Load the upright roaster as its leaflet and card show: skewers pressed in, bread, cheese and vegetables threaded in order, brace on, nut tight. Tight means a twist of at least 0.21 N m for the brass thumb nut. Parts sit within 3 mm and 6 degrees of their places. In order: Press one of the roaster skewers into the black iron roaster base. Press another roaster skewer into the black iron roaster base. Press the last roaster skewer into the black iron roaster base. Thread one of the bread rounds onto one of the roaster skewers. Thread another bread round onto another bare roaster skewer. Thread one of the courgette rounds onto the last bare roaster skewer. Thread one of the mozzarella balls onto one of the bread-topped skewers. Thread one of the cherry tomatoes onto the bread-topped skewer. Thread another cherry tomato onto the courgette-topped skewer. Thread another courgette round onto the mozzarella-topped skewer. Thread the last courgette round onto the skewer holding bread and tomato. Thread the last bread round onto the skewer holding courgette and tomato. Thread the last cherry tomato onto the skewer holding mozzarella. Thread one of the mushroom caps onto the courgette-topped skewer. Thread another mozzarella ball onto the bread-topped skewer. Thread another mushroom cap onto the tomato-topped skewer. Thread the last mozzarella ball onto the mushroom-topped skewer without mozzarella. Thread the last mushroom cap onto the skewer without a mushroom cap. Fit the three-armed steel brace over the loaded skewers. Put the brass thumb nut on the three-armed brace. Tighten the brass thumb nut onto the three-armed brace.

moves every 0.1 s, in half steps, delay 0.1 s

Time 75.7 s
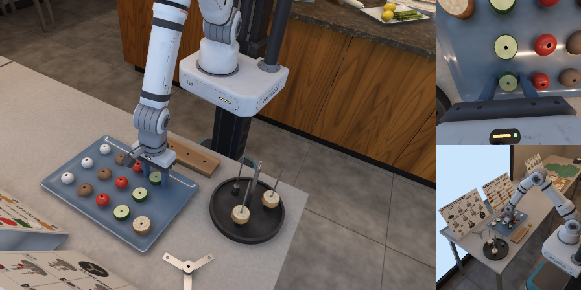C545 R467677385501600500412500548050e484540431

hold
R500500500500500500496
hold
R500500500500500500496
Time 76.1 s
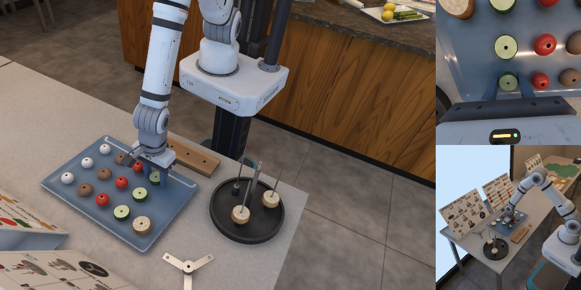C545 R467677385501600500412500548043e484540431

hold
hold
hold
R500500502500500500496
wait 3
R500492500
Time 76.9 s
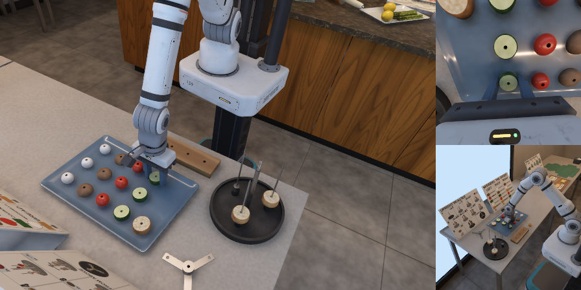C545 R467677385501600500412500548041e484540431

R500482500
R500470500
R502458502
R506444501
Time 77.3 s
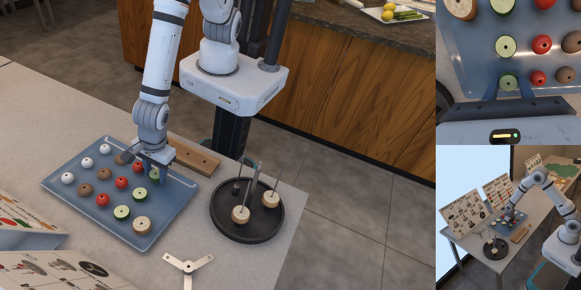C545 R467672385501600500412500548041e485536434

R514434500
R531426498
R545422494
R558424491
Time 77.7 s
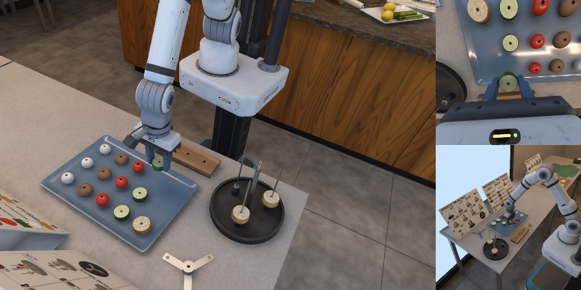C545 R471659385500600500412500548041e489530440

R564428488
R568432488
R570432489
R570432489
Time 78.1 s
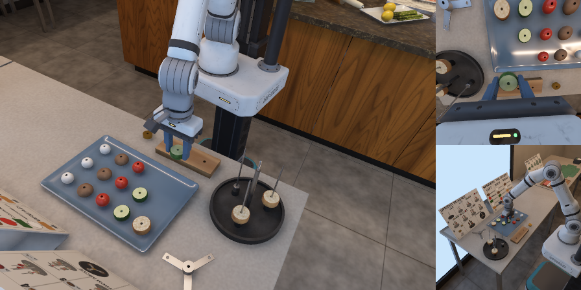C545 R486642382500600500412500548041e500521450

R572434487
R572436487
R574438487
R580450488
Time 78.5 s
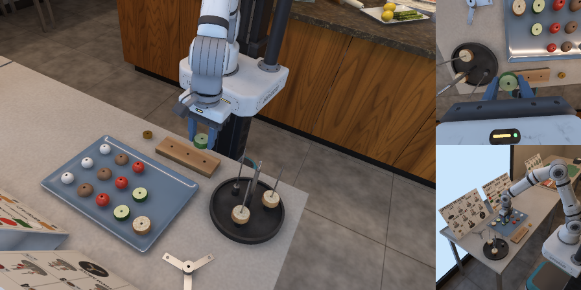C545 R499631380500600500412500548041e505518455

R586468487
R582490488
R570504489
R555510493
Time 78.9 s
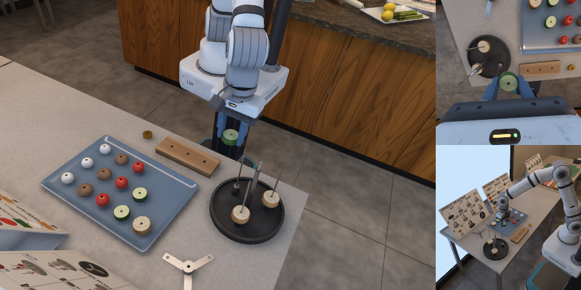C545 R516625378500600501412500548041e512517457

R545512494
R529514498
R514516500
hold
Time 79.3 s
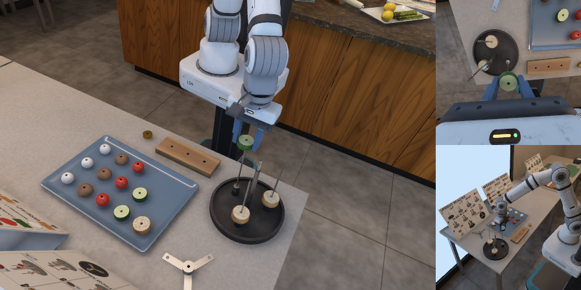C545 R524628377500600501412500548041e515518454

hold
hold
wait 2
R500502500
R502504498
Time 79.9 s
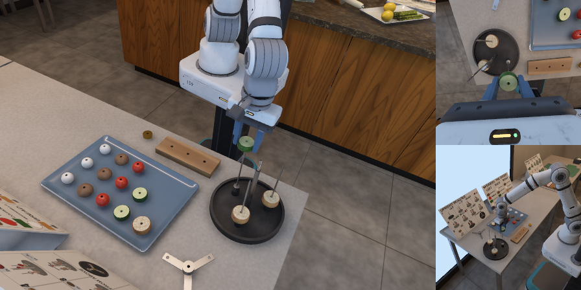C545 R524629377501600500412500548041e515519454

R502506498
R500508498
R500510498
R500512498
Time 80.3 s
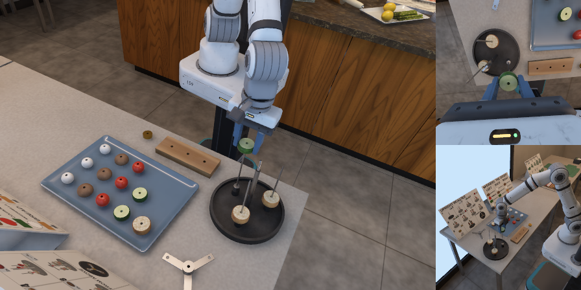C545 R525630377501600500412500548041e516519453

R502512500
R502510500
R500506500
R500504500
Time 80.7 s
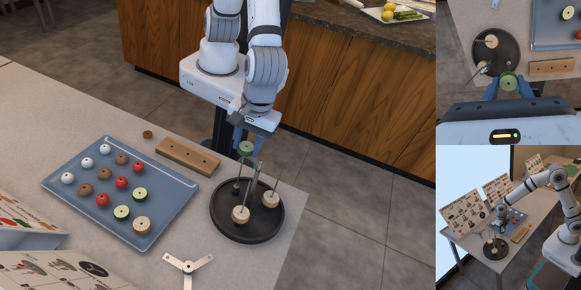C545 R525633377500600501412500548041e516520451

hold
hold
R500500500
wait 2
R500506500
R500514500
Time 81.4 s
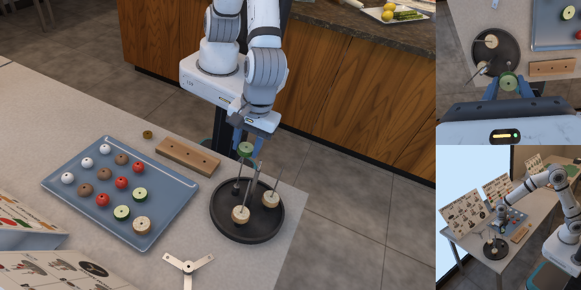C545 R525633377501600500412500548041e516520451

R500522500
R498530500
R500540500
R502548500
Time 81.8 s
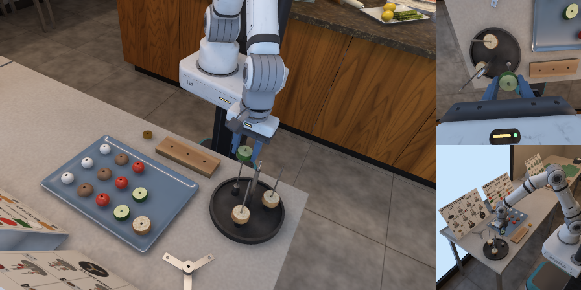C545 R525637377501600501412500548041e516522449

R502544500
R500536500
R500524500
R502516500
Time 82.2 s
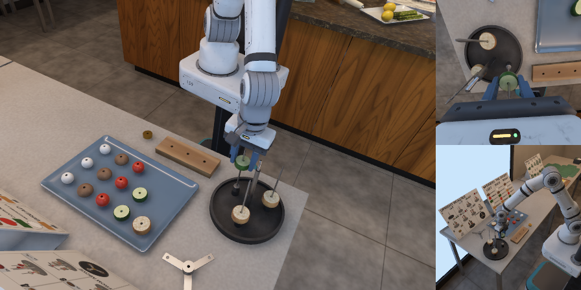C545 R525647377501600501412500548041e517525444

hold
R500502500
R500500500
hold
R500500500500500500514
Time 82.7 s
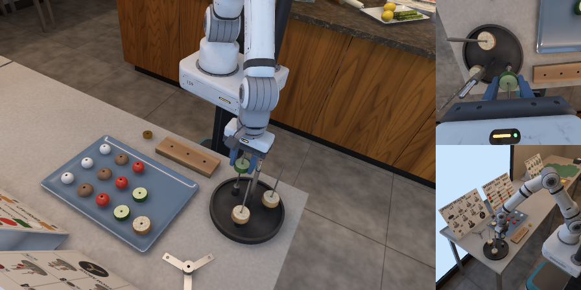C545 R525648377501600501412500548041e517526443

R500500500500500500512
hold
hold
hold
hold
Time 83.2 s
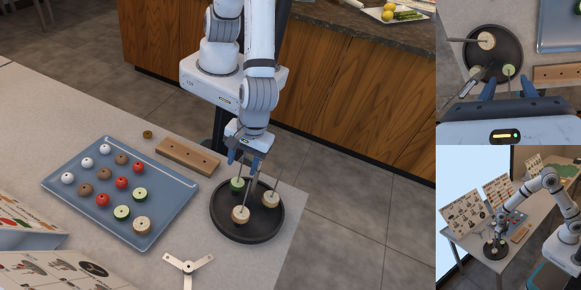C545 R525648377501600501412500548053e517526443

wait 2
R500492500
R500482500
R500468500
R500458502
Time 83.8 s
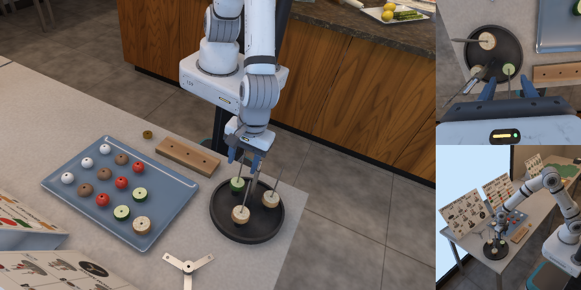C545 R525646377501600500412500548053e517525444

R500442500
R498430498
R482422498
R462428499500500500496
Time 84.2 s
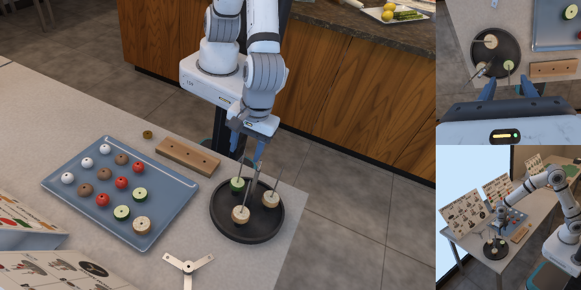C545 R525634377501600500412500548053e516521450

R433454504
R410486507500500500496
R399510505500500500496
R397520503500500500497
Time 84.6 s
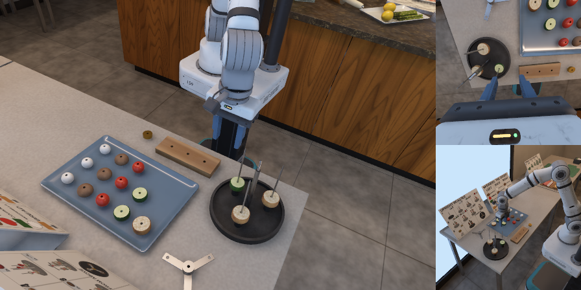C545 R507626377501600500412501548045e509518455

R401526505
R404530506
R405534504
R403536500
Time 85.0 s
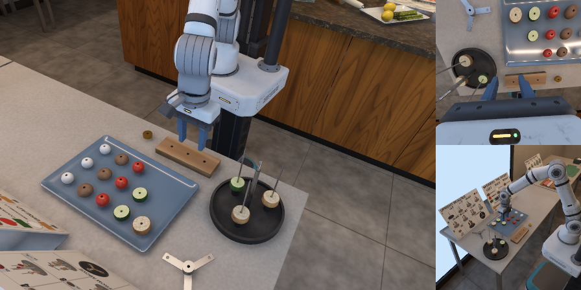C545 R487632378501600500412501548044e500520452

R403536502
R403536504
R403536504500500502500
R404536506
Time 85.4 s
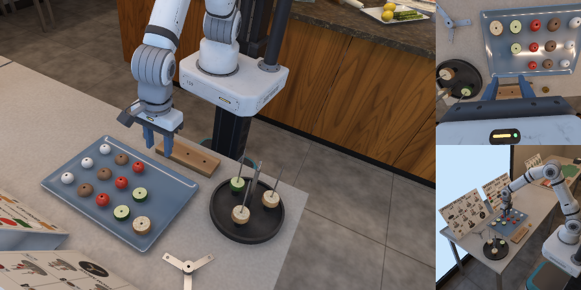C545 R467640378501600500412501548044e491525447

R406536506
R408536507
R406538506
R404540508
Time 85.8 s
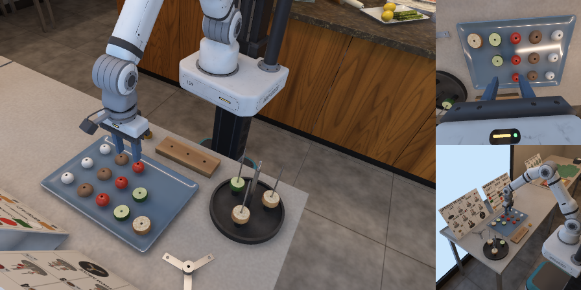C545 R450647379501600500412501548044e483529444

R402540508
R404540506
R405538504
R405538504
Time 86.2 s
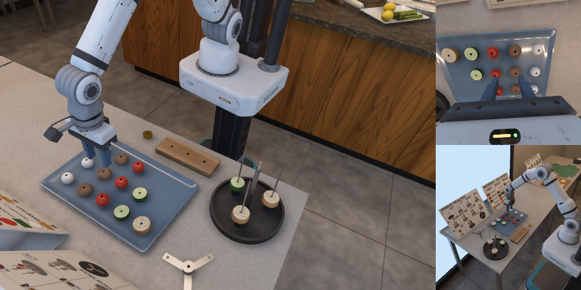C545 R430655380501600500412501548044e471537441

R405538504
R411542505
R433552506
R457560507
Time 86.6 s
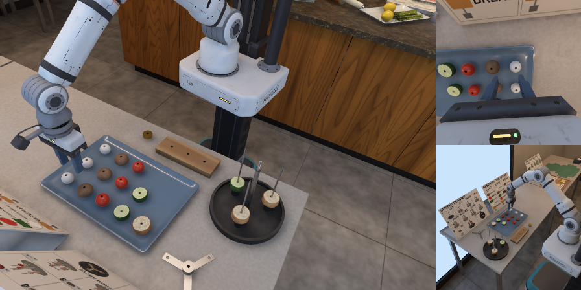C545 R409665381501600500412501548044e457551438

R479556503
R490546499
R498534498
R500522498
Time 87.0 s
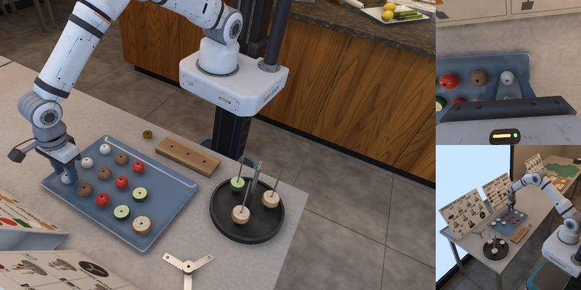C545 R406675381501600500412501548044e453558435

R502510498
hold
hold
hold
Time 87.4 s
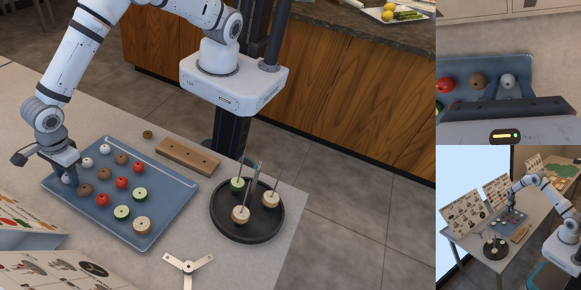C545 R407677380501600500412500548044e453558435

hold
R500500500500500500496
R502500498
hold
R500500500500500500496
hold
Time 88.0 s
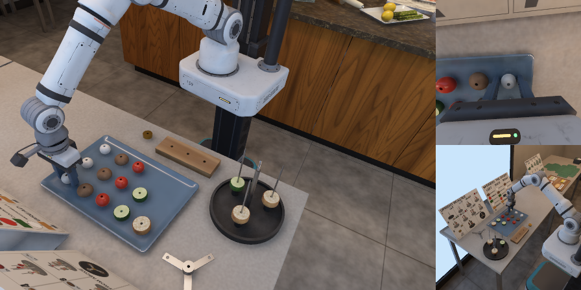C545 R407677380501600500412500548036e453558435

R500498500500500500496
hold
R500498500500500500496
R500500502
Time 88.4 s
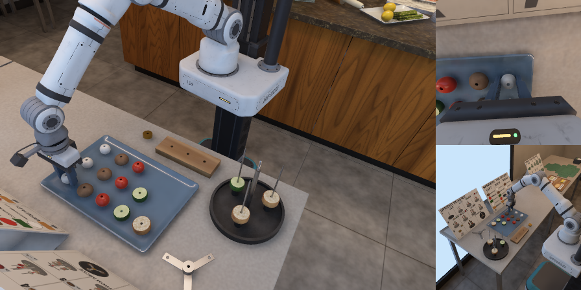C545 R407677380501600500412500548032e453558435

hold
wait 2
R500492500
R500482500
R500466498
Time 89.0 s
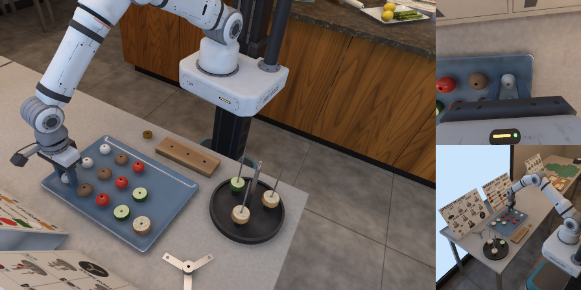C545 R407676380501600500412500548031e453557435

R501456496
R508444497
R520436499
R549436498
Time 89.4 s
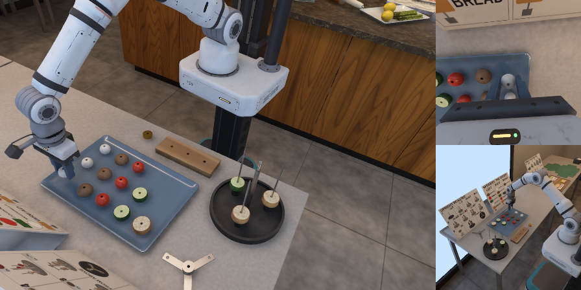C545 R407668380501600500412500548031e455553437

R573442495
R590450489
R592458488
R596462488
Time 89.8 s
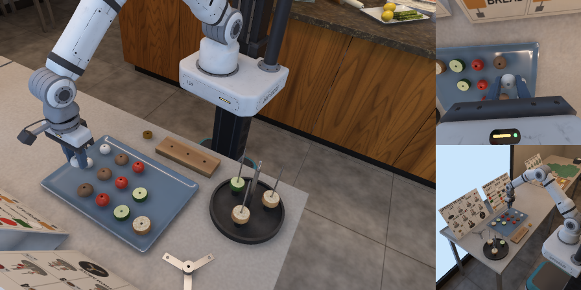C545 R421656379500600500412500548031e465542439

R598460490
R596458492
R592460492
R590464491
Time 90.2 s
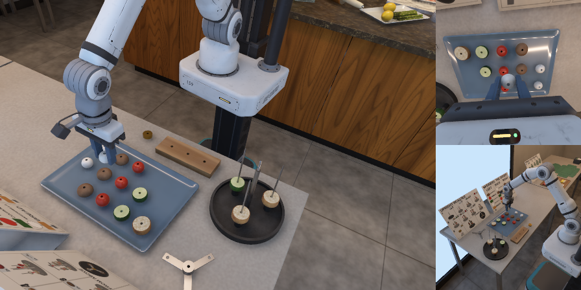C545 R443647377500600500412500548031e479532443

R590464491
R590460491
R590456491
R590456489
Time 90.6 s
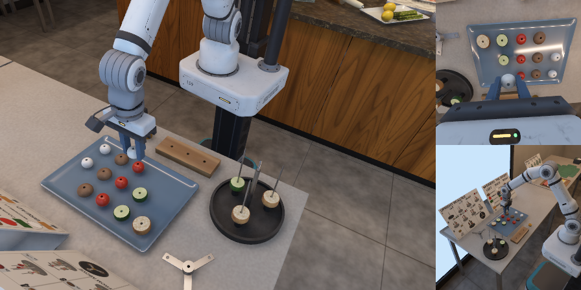C545 R461639375500600500412500548031e490526446

R590458489
R590460487
R591462485
R593462486
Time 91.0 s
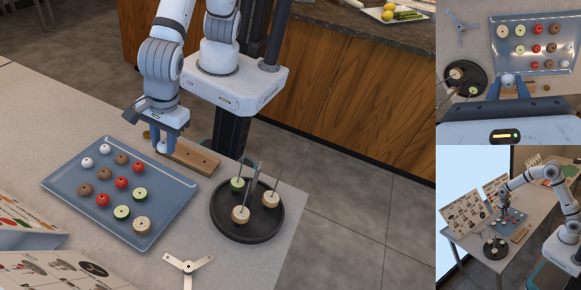C545 R478631373500600500412500548031e497522449

R596462488
R598470488
R600482489
R602492489
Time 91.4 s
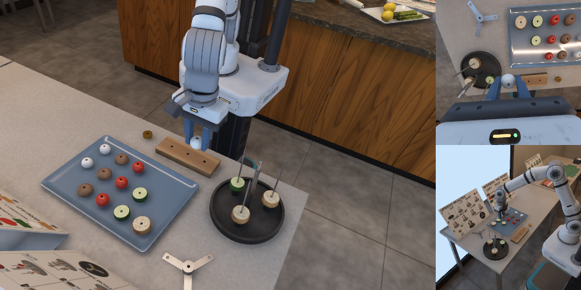C545 R497624371500600500412500548031e505520451

R602498491
R600500493
R596500492
R596502490
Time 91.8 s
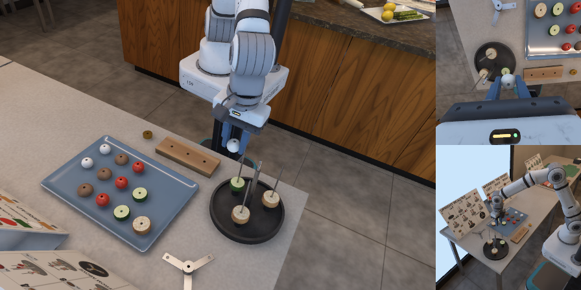C545 R521623369500600500412500548031e515521450

R596506488
R588506489
R578506490
R557510493
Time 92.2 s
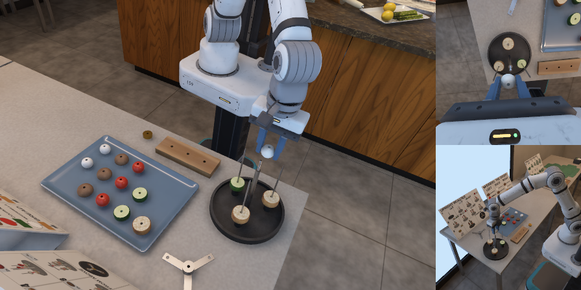C545 R540624367500600500412500548031e523524447

R539516495
R520520499
R508518499
R502510500
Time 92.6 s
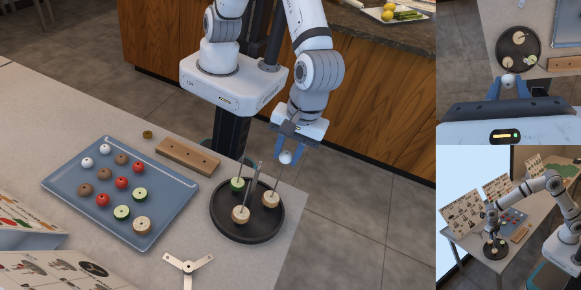C545 R547628366501600500412500548031e525526445

hold
hold
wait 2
R500502500
hold
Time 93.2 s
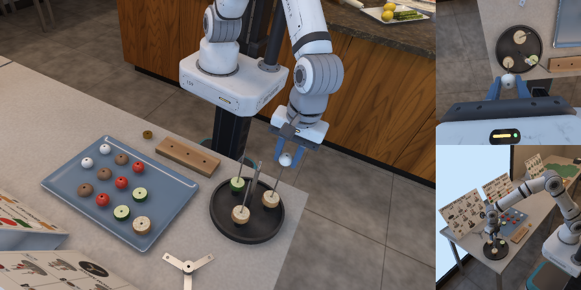C545 R547628366501600500412500548031e525526445

R502506500
R502508500
R500512500
R500514500
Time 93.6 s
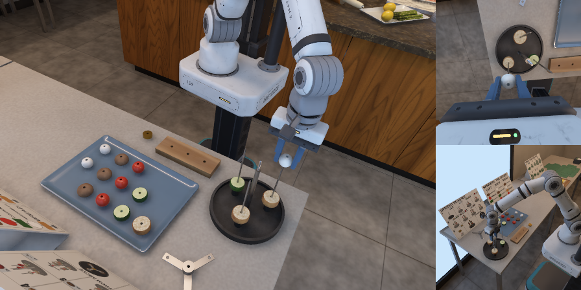C545 R547630366501600500412500548031e526526444

R500514500
R500512500
R498508500
R498506502
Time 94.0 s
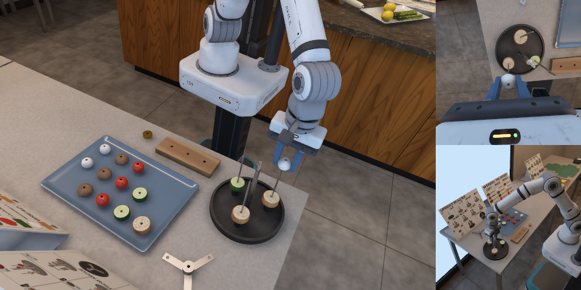C545 R547633366501600500412500548031e526527443

hold
hold
hold
R500504500
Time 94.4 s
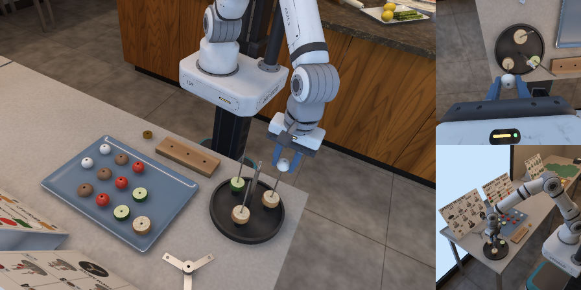C545 R547633366501600500412500548031e526527443

R502512500
R500522500
R500530500
R500540502
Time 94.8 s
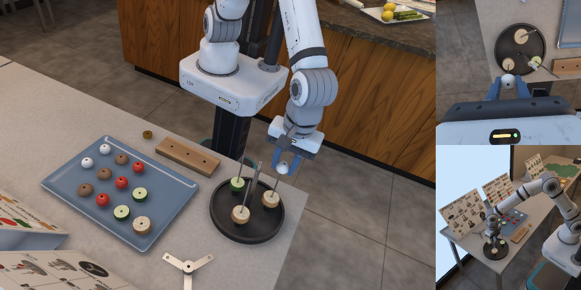C545 R547636366501600500412500548031e526528442

R502548502
R502544500
R502536500
R502524500
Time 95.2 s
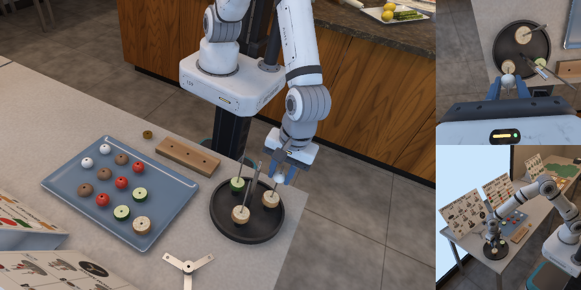C545 R547646366501600500412500548031e528532437

R500516500
hold
R500504502
hold
